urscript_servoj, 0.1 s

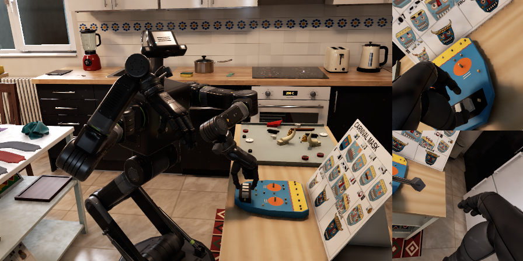R joints 89 66 -28 118 -96 116 -139, 380 -351 290, 0 0 -100, 100 0 0, 96, tips 15 -12 123, 21 106 124, 4 106 125, -13 107 122, -28 104 102. L joints 99 -10 -91 77 59 -103 111, 493 -131 70, 1 0 -100, -89 -46 -1, 17, tips 15 -25 125, 15 -70 126, 6 -44 74, -10 -41 63, -21 -39 58. Torso joints 218. Base. Camera 953 -1075 651, -54 77 -34, 83 56 -3
servoj([1.5611, 1.1572, -0.4930, 2.0618, -1.6768, 2.0161, -2.4243]) # right
rq_move(0) # right
set_thumb([0.015, -0.012, 0.123]) # right
set_index([0.021, 0.106, 0.124]) # right
set_middle([0.004, 0.106, 0.125]) # right
set_ring([-0.013, 0.107, 0.122]) # right
set_little([-0.028, 0.104, 0.102]) # right
servoj([1.7341, -0.1752, -1.5947, 1.3412, 1.0269, -1.7917, 1.9313]) # left
rq_move(210) # left
set_thumb([0.015, -0.025, 0.125]) # left
set_index([0.015, -0.070, 0.126]) # left
set_middle([0.006, -0.044, 0.074]) # left
set_ring([-0.010, -0.041, 0.063]) # left
set_little([-0.021, -0.039, 0.058]) # left
set_torso([0.218])
set_base([0.000, 0.000, 0.0000])

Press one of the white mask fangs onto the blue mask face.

rq_move(106) # left
set_thumb([0.015, 0.001, 0.125]) # left
set_index([0.019, -0.094, 0.127]) # left
set_middle([0.004, -0.067, 0.115]) # left
set_ring([-0.010, -0.041, 0.065]) # left
set_base([0.000, 0.000, -0.0002])
